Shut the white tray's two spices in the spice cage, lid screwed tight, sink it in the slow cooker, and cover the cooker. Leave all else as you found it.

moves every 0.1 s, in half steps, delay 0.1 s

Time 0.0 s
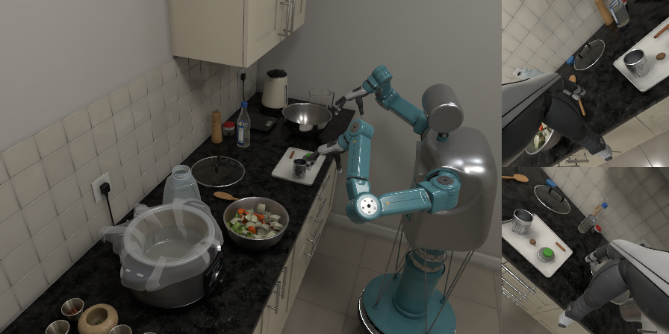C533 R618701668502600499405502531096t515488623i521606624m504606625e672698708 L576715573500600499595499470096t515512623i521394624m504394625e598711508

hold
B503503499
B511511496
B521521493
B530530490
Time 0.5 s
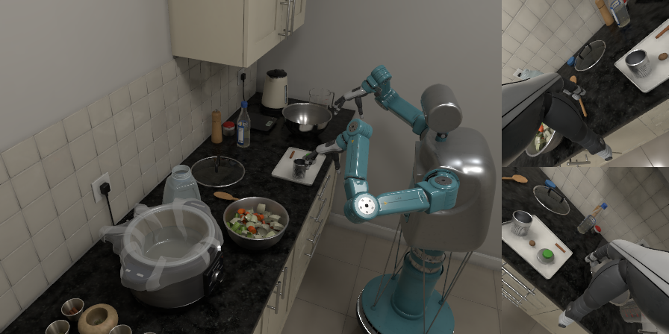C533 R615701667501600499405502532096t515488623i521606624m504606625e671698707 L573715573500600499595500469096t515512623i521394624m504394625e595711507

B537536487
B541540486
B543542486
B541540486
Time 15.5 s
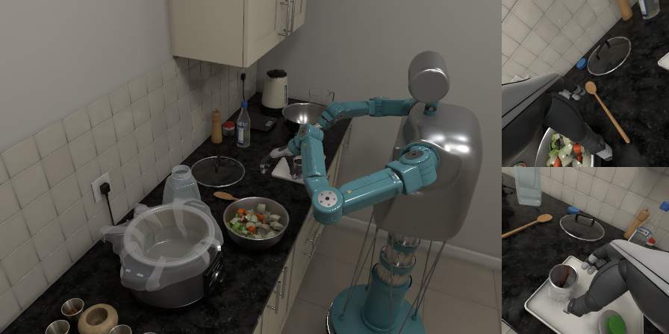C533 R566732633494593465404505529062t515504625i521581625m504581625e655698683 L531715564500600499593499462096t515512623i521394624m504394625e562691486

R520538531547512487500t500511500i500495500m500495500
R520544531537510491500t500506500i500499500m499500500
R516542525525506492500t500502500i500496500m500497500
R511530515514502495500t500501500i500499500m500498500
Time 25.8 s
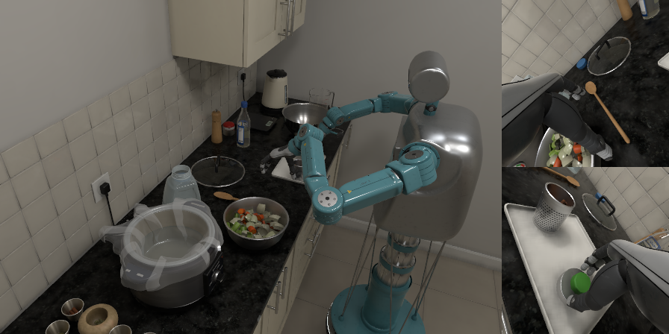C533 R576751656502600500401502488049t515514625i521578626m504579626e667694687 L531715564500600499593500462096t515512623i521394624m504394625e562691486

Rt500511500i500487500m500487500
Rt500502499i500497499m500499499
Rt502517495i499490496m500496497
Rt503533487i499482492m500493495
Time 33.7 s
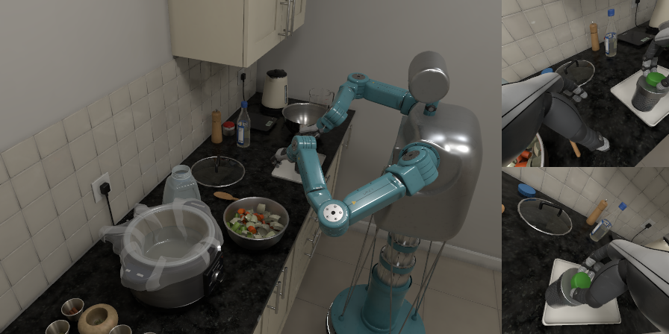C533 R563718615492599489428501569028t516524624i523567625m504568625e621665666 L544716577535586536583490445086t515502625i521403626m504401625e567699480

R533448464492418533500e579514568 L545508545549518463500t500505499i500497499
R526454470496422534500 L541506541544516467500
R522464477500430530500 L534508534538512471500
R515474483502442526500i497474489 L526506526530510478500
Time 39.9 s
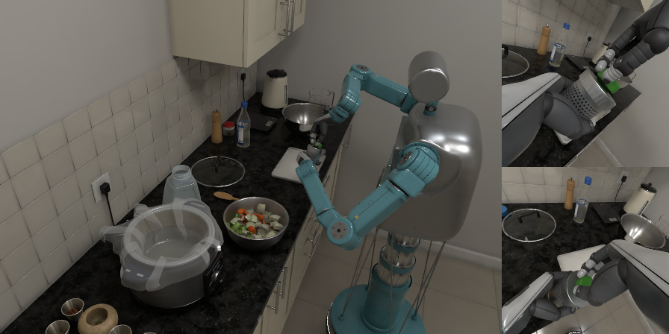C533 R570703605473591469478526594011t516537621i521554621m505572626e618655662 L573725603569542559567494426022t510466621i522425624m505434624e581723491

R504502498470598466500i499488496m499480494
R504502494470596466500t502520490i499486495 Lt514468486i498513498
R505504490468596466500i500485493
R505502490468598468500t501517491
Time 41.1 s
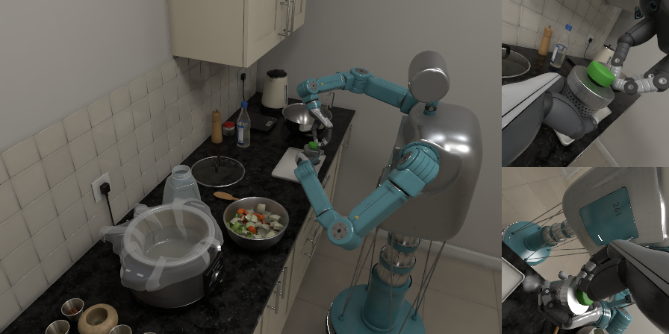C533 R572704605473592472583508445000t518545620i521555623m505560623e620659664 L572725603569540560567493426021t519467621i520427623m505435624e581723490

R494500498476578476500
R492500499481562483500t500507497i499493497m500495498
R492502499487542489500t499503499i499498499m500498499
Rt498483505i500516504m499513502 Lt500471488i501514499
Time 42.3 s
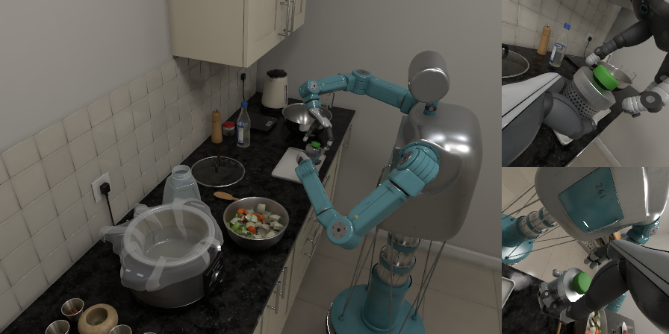C533 R571704604472591471577503437090t515493624i521598625m504599625e623663669 L573725603569541559567493426020t515467622i521427624m504437622e581723491

R498500500530404532500
R498498500530402534500
R500498500528402534500
R500500500530402532500
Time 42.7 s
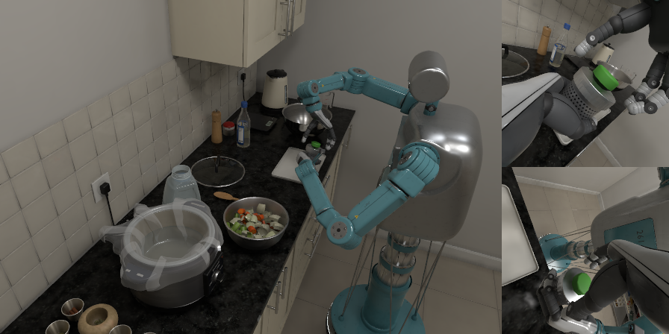C533 R571704604472591469595531505089t515495624i521598625m504599625e615657658 L573725603569541559567493426020t515467622i521427624m504437622e581723491

R498500500530402532500e498452476
R498500500530402532500
R500498500528402534500e512458499
R500498498528402532500
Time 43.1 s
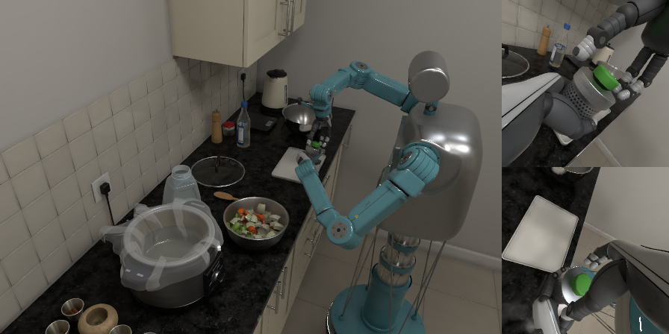C533 R571704604473591469557541571089t515495624i521598625m504599625e614649653 L573725603569541559567493426020t515467622i521427624m504437622e581723491

R500498500528402532500
R500500498528402532500
R500500498528404532500
R500500498528404532500
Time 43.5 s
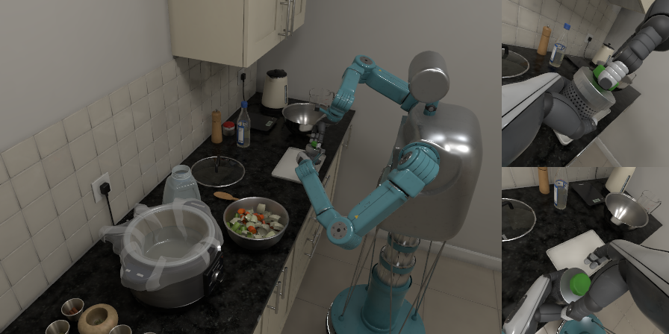C533 R570704604474591468485529595089t515495624i521598625m504599625e618644656 L573725603569541559567493426020t515467622i521427624m504437622e581723491

R500498500528402534500
R502498500526402532500
R502500500526406532500
R502500498524412530500
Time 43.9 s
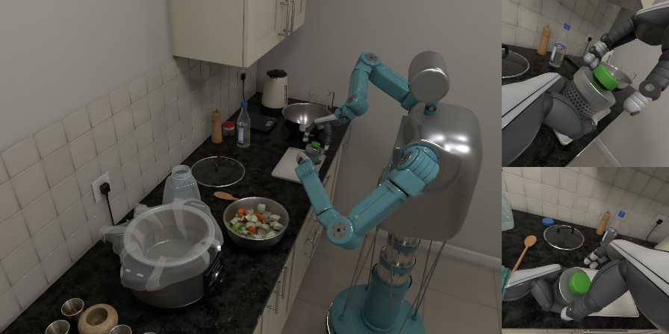C533 R571704604475592469422501563089t515495624i521598625m504599625e627644667 L573725603569541559567493426020t515467622i521427624m504437622e581723491

R502500498520424525500
R500500500517440519500
R500500502511462513500
R498500502504484506500
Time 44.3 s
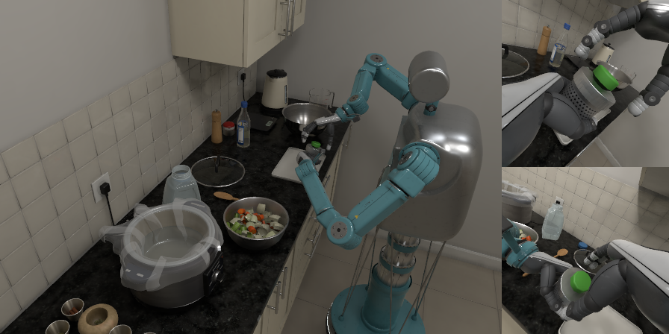C533 R571704604476592470403479516089t515495624i521598625m504599625e638648678 L573725603569541559567493426020t515467622i521427624m504437622e581723491

R498500500500496502500
hold
hold
R496510496496500498500t500503501i500498501m500499501
R493520491494498496500t500510501i500494501m500496500
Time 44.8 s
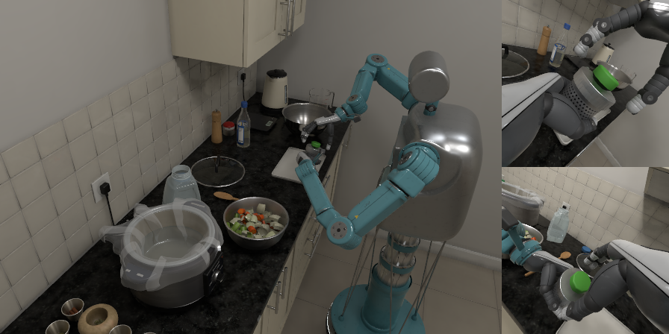C533 R571704604475592470403478511089t515495624i521598625m504599625e639649679 L573725603569541559567493426020t515467622i521427624m504437622e581723491

R493524491t500504500i500497500m500498500
R494522494t500510501i500493501m500496500
R498514494t500496499i500502499m499500500
R498504498m499500500
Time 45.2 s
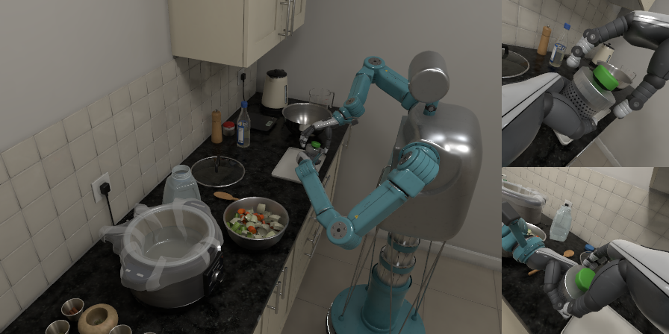C533 R570708602477592467403480511078t515502625i521594626m504596625e637653679 L573725603569541559567493426020t515467622i521427624m504437622e581723491

Rt500494499m500501500
Rt500501500i500498500m500497500
Rt500509500i500491500m501491500 Lt503470488m501505499
Rt500513500i500487500m500488500
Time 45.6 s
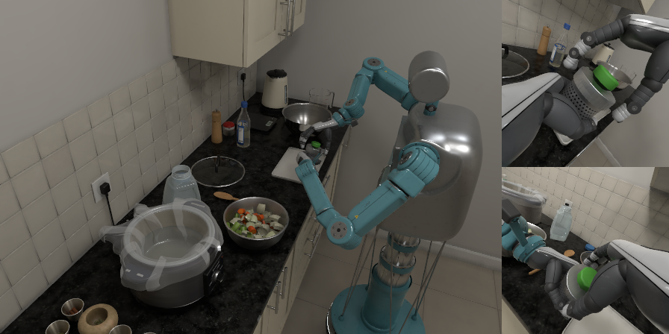C533 R569709602477592467403480511082t515498624i521595625m504596625e637653678 L573725603569541559567493426020t515467622i521427624m504437622e581723491

Rt500512500i500488500m500488500
Rt500511500i500489500m500488500
Ri500494500m500499500
Rt502527497i499485499m500495499
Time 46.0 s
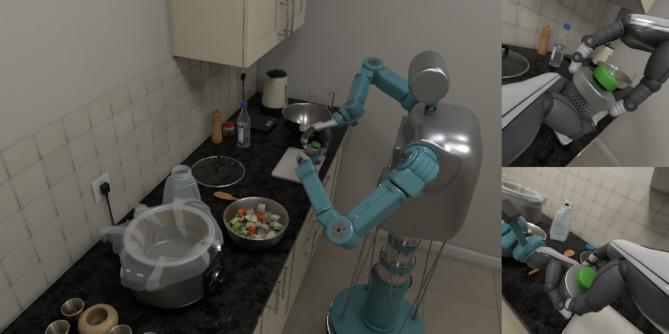C533 R569709602477592467403480511062t515507624i521583625m504584626e637653678 L573725603569541559567493426021t514467622i521427624m505436623e581723491

Rt503542491i499476496m500490497
Rt503543490i499475495m500488497
R500500500t503543489i499471494m501484497
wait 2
Rt503543488
R500500500500502498500 Lt506470487i499514497m500506498
R500500500494518494500e487490487
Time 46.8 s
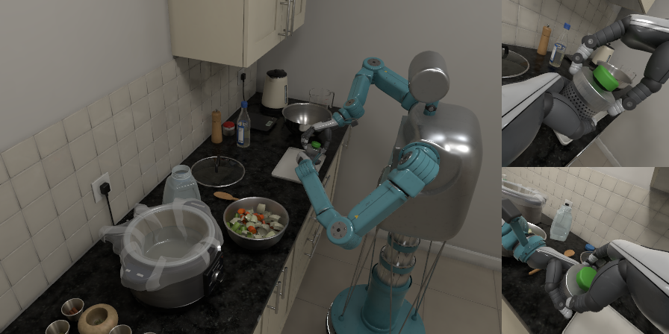C533 R569709602477592467403480511059t515510625i522583625m504584625e637653678 L573725603569541559567493426021t514467622i521427624m505436623e580723491

R500500500489540487500
R500500500483562479500
R500500500480576471500
R500502500476588466500
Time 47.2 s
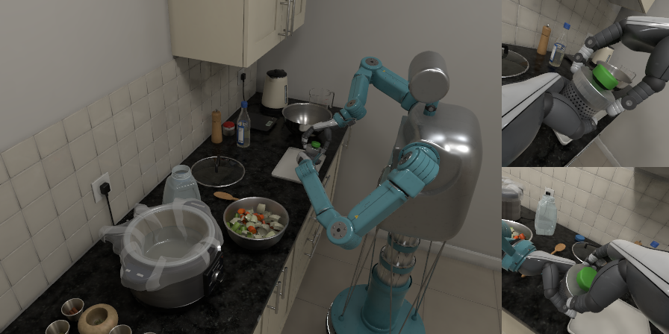C533 R569708602477591466408490537059t514510624i522583625m504585625e631651674 L573725603570541559567493426019t516467622i521429623m505436623e580723491

R500502498474598464500e441488432 Lt502470488
R500502498473600462500
R502500496473600462500t506543489
R502502496471600462500
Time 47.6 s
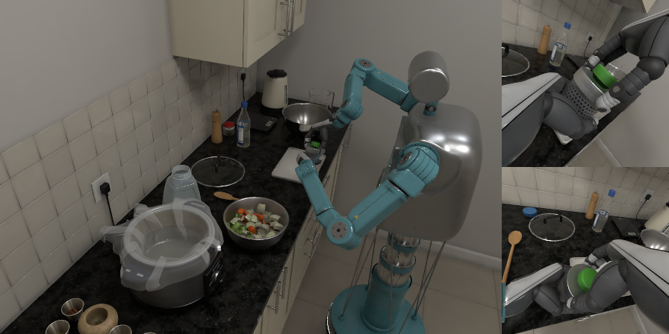C533 R569709602475591466454519586059t514510624i522583625m504585625e620650662 L573725603569541559567492426019t517467622i520429623m505437622e580723491

R502502496471600462500
R502500496469600462500e478514470
R502500496469600462500t504541489e488500475 Le502494502
R500502496470600464500
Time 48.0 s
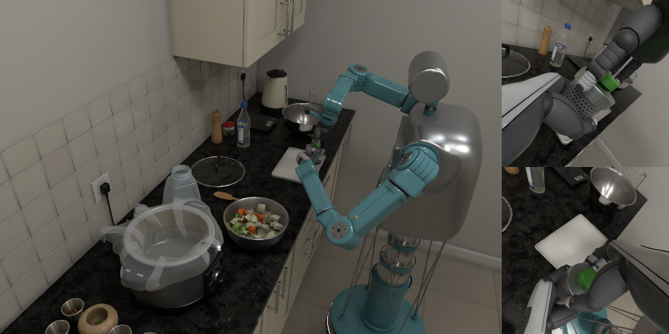C533 R569709603474591467529540587059t517510625i522584625m504585626e613653653 L573724603569541559567493426019t515467622i521429623m505438622e581722490

R500502496470600464500
R500502496468600464500
R500502498468602464500
R500500498470602464500t500542489
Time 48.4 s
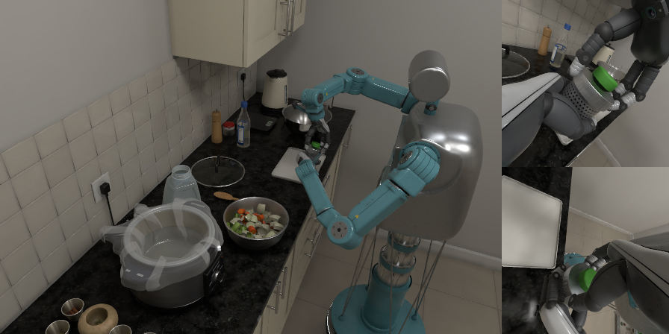C533 R569709602474591468587537534059t518510625i522584625m504584626e612656652 L573725603569541559567493426019t514467622i521429623m505437622e581722490

R502500498472600464500e521526542
R502502496472594466500
R502502496474584468500e533536550
R502500496478568474500
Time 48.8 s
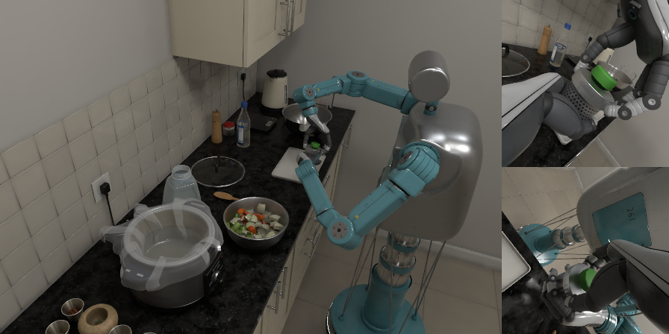C533 R569709602473591470591514460059t517510625i522583625m505584626e616662660 L573725603569540560567493426019t516467622i520429623m505437623e581722490

R502500496483550479500
R500500496489528487500 Lm500503500
Ri498473495
L502500502502502502500
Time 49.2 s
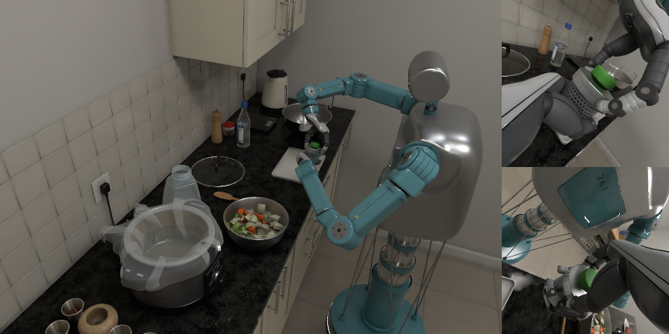C533 R569709603474592471569497428059t514509624i523582625m505584626e622666668 L573725603569541560568492427019t516467622i520429623m505438623e581722490

hold
Rt505542490i497474495
R500500496496500498500
R500500496492510495500
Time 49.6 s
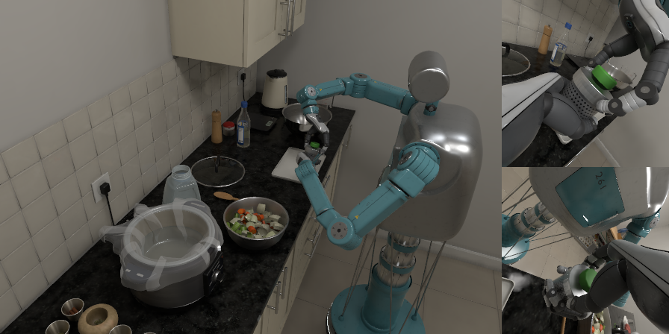C533 R569709603474592471569496427059t514509624i523582626m505584626e622666668 L573725603570540559567492426019t517467622i520429623m505437623e581722490

R500498496491520491500
R500498496489526489500
R500500496489526489500t507542490
R500500496490516493500 Lt501470488i500512499
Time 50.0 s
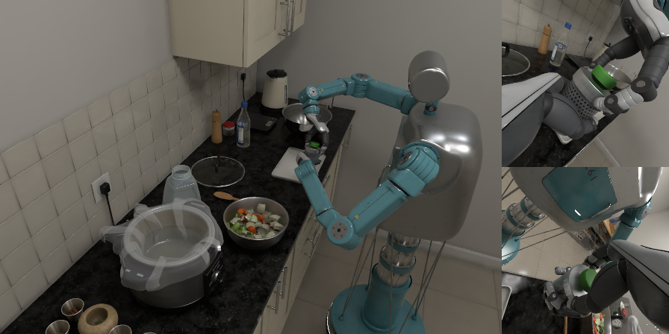C533 R570709603474592471557490418059t513509624i522582626m505584626e624667670 L573724603570540559567492426019t517467622i520429623m505437623e581722490

hold
R500498496496502498500
hold
hold
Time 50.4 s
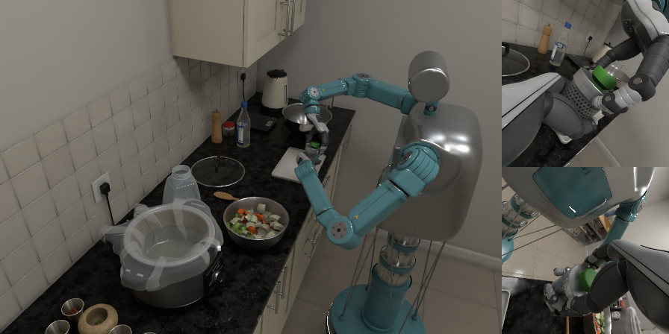C533 R570709603474592471552488416059t513509624i522582626m505584626e626668672 L573724603570540559567492426020t516467622i520428623m505437623e580722490

R498498496492510495500t509542489
R498498496489522491500 L502500504
R500500496489528489500
R500498496489528489500t508544489i497473494
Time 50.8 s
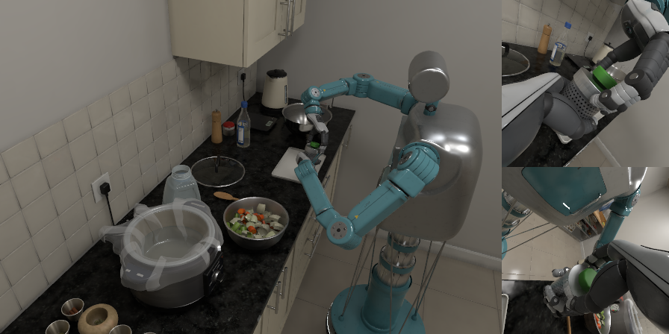C533 R570709602475592471543484411059t514509624i522582626m505584626e627668673 L573724603570540559567492426020t516467622i520427623m505437623e580722490

R500498496490518493500
R498498496
Rt513544489i497475494
hold
R498498496494504500500t513542490i497475495m499486496
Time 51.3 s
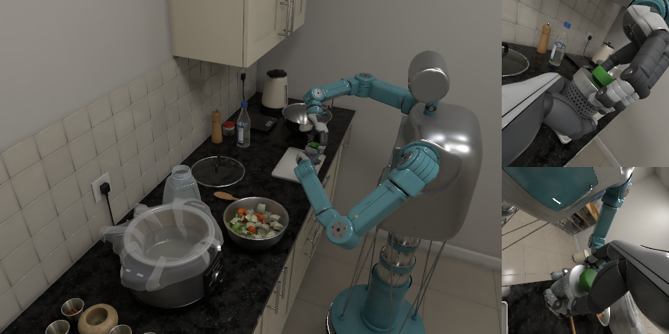C533 R570709602475592471534480408059t511508624i522581625m505584626e630669675 L572724603571540558566492426020t516467622i520427623m505437623e580722491

R498498496492514495500 Lt501470488i501514498m500504498
R498498496491526491500
R498498498489530489500t513543490i498476495m499486497
R498498500489530491500
